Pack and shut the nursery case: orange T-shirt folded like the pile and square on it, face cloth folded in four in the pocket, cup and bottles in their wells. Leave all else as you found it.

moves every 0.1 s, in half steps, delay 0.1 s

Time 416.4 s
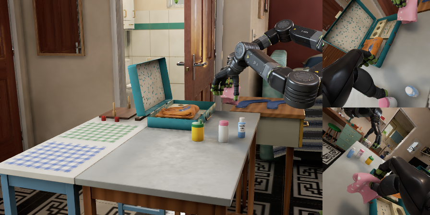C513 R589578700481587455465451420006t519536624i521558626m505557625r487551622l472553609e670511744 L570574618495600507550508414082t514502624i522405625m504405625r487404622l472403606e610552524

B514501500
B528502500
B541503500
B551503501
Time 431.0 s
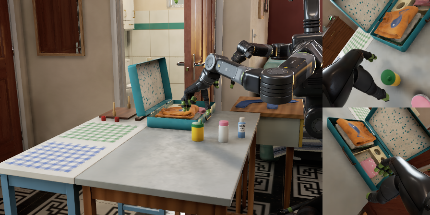C513 R584580716496600499401496489062t515508625i521585625m504585625r487586622l472588609e672541769 L537587605500600500572500430096t515510624i523397625m506395625r490460566l479461560e589548519

L498520502t500497501i500502500
L498522502t500496501m500501500
L500524504500500502500t500492502i500503501m500502500r500499499l500500499
L500524502t500497500i500503500m500504500r500499500l501500500
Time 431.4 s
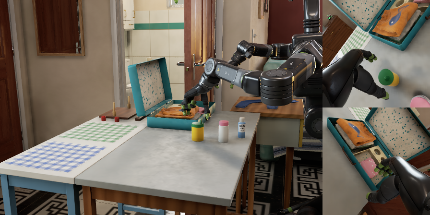C513 R584580716496600499401496489062t515508625i521585625m504585625r487586622l472588609e672541769 L537592606500600500572500430092t515506625i523400625m506397625r490460566l479461560e589550519

L500526500t500497500i500505500m500505500l501500500
L498524498t500499499m500505500r500500501
L500522498t500498500i500504500m500505500
L500520500t500497500m500505500
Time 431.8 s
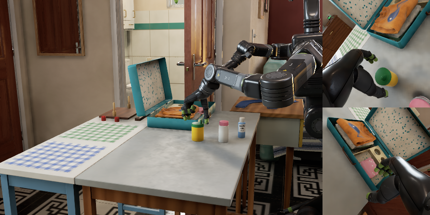C513 R584580716496600499401496489062t515508625i521585625m504585625r487586622l472588609e672541769 L537597606499600500572500430083t515502625i523405625m506403625r490460566l479461560e590551519

L500520502t500498500i500501500m500501500
L500518502t500494500i500503500m500502500r500500498l500500498
L500516500t500499500i500502500m500503500r499500500l499500500
L502510500t500499500i500501500m500502500
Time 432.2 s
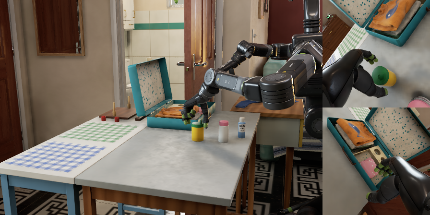C513 R584580716496600499401496489062t515508625i521585625m504585625r487586622l472588609e672541769 L537601606499600500572500430075t515498625i523408626m506406625r490460565l479461559e590553519

Lr500500501l500500501
Lt500498500i500501500m500501500
L500498500t500494500i500503500m500503500r500500498l501500498
Lt500489500i500505500m500505499r500500497
Lt500502500i501499500m501500500r500500501l500501500
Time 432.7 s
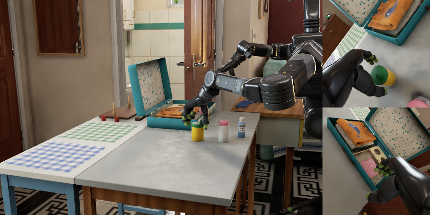C513 R584580716496600499401496489062t515508625i521585625m504585625r487586622l472588609e672541769 L537602606499600500572500430070t515495625i523410626m506409625r490460565l479461559e590553519

Lm500498500r500500502l500500501
L500498500
Li500499500m500499500
hold
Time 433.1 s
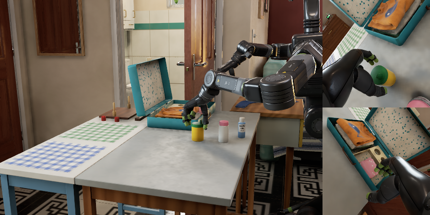C513 R584580716496600499401496489062t515508625i521585625m504585625r487586622l472588609e672541769 L537602606499600500572500430075t515498625i524408626m506408625r490460566l479461559e590553519

L500498500
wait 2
Lt500498500i500504500m500505500
Lt500492500i500509500m500510500
Lt500490500i500511500m500512500
Lt500490500i500511500m500512500
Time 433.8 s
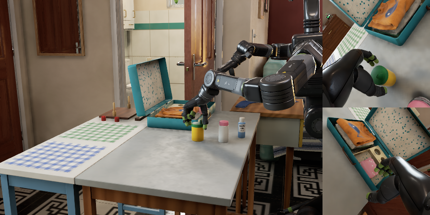C513 R584580716496600499401496489062t515508625i521585625m504585625r487586622l472588609e672541769 L537602606499600500572500430060t515492625i524416626m506417625r490460566l479461559e590553519

Lt500491500i500512500m500512500
Lt500491500i500511500m500505500
Lt500491500i500502500m500505500
Lt500499499i499501499m500501499
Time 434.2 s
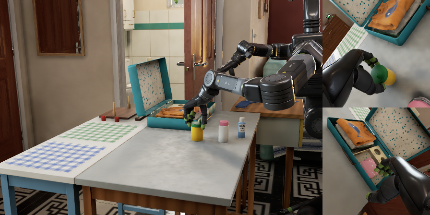C513 R584580716496600499401496489062t515508625i521585625m504585625r487586622l472588609e672541769 L537602606499600500572500430046t515486625i524425626m506426625r490460566l479461559e590553519

Lt501495499i499503499m500503499r500500498l500500499
Lt501491498i499507498m500505498r500500497l501500497
Lt501489499i499506499
Lt501488499i499508499m500506499r500500497
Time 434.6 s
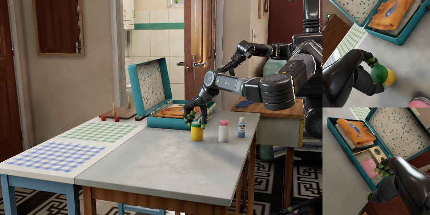C513 R584580716496600499401496489062t515508625i521585625m504585625r487586622l472588609e672541769 L536602606499600500572500430045t515486624i524425625m506427625r490460563l479461557e590553519

Lr500500497l501500498
Ll500500498
Li500507499r500500497l500500498
Ll500500498
Lr500499497l500499498
hold
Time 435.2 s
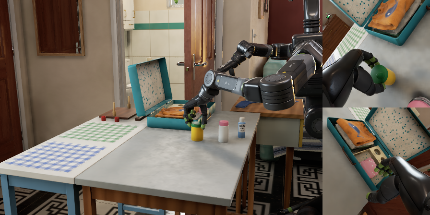C513 R584580716496600499401496489062t515508625i521585625m504585625r487586622l472588609e672541769 L537602606499600500572500430044t515486625i524426625m506428625r490460559l479460553e590553519

L500492500
L500486498r500499498l500499498
L500480500
L500478502
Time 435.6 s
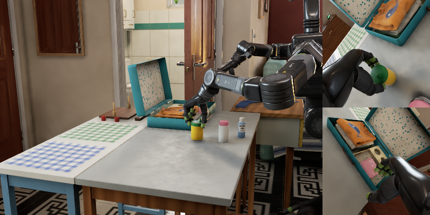C513 R584580716496600499401496489062t515508625i521585625m504585625r487586622l472588609e672541769 L536600606499600500572500430044t515486625i524426625m506428625r490459557l478459551e590552519

L500476504r499499499l500499499
L502474504
L503468506500500498500
L503464510e489490507
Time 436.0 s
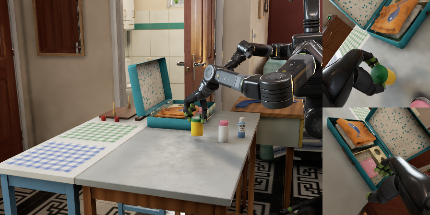C513 R584580716496600499401496489062t515508625i521585625m504585625r487586622l472588609e672541769 L537595607500600500572500430044t515486625i524426625m506428625r490458556l478458551e589551520

L500456518
L499450528
L498446538
L495444547
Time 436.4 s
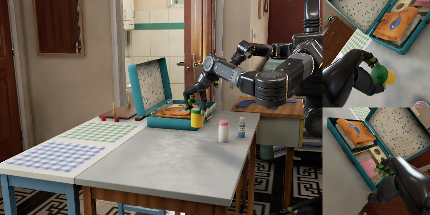C513 R584580716496600500401496489062t515508625i521585625m504585625r487586622l472588609e672540769 L536585612500600500572500430044t515486625i524426625m506428625r490458556l478458551e584551524

L494448555
L493454559
L493468561
L493478559
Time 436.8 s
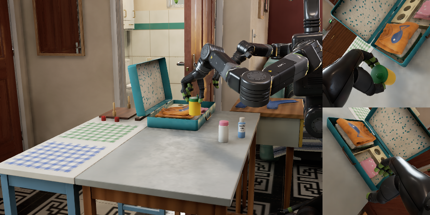C513 R584580716496600500401496489062t515508625i521585625m504585625r487586622l472588609e672540769 L535577624500600500572500430044t515486625i524426625m506428625r490458556l478458551e574553535

L491486565
L490488572500500502500
L491490578
L491490578
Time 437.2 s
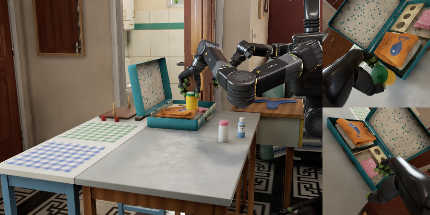C513 R584580716496600500401496489062t515508625i521585625m504585625r487586622l472588609e672540769 L533575636500600499572500430044t515486625i524426625m506428625r490458556l478458551e568554546

L489490580500502500500
L487490582
L487492584500502502500e477490579
L487496582500502502500e483488576
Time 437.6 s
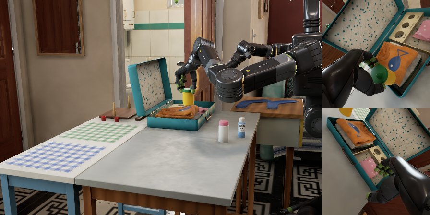C513 R584580716496600499401496489062t515508625i521585625m504585625r487586622l472588609e672540769 L530573653500600499571499430044t515486625i524426625m506428625r490458556l478458551e562554562

R502498498 L487498580
L485500578
L485498576502502502500
L484496574
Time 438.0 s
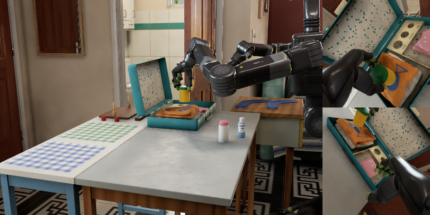C513 R584580716496600499401496489062t515508625i521585625m504585625r487586622l472588609e672540769 L526574671500600499570499429044t515486625i524426625m506428625r490458556l478458551e559552582

L486494572
L488498568500502500500
L487500566
L487506566
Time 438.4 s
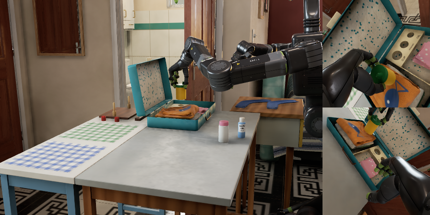C513 R584580716496600499401496489062t515508625i521585625m504585625r487586622l472588609e672540769 L523574686500600498569499428044t515486625i524426625m506428625r490458556l478458551e559549596

L485510566502500502500
L483512564502502502500
L485516560
L484518556
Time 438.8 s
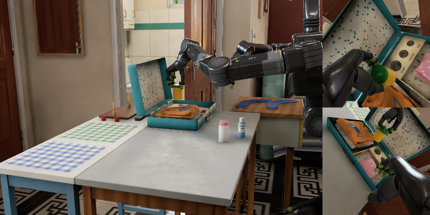C513 R584580716496600499401496489062t515508625i521585625m504585625r487586622l472588609e672540769 L520577700500600499568499427044t515486625i524426625m506428625r490458556l478458551e563547610

L487518546e518480552
L488516538e515474545
L489516529e514478537
L493516523e514486533
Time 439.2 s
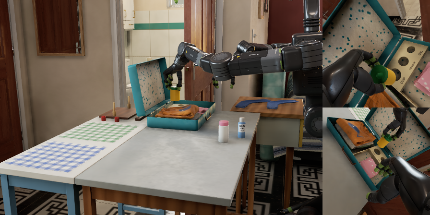C513 R584580716496600499401496489062t515508625i521585625m504585625r487586622l472588609e672540769 L517581708500600499568499427044t515486625i524426625m506428625r490458556l478458551e566543620

L494518515e511492523
L495518507e508496517
L496520504e508500513
L498522504e508502515
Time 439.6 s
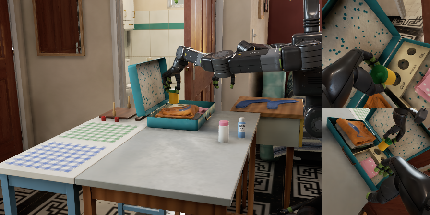C513 R584580716496600499401496489062t515508625i521585625m504585625r487586622l472588609e672540769 L516585711500600499569500427044t515486625i524426625m506428625r490458556l478458551e568542623

L499524506e508502515
L498522504e508502513
L500520500e505504509
L502520498e505504506
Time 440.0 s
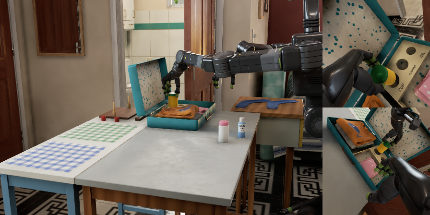C513 R584580716496600499401496489062t515508625i521585625m504585625r487586622l472588609e672540769 L515590712500600499569500427044t515486625i524426625m506428625r490458556l478458551e569542625

L502512498e502502504
hold
hold
hold
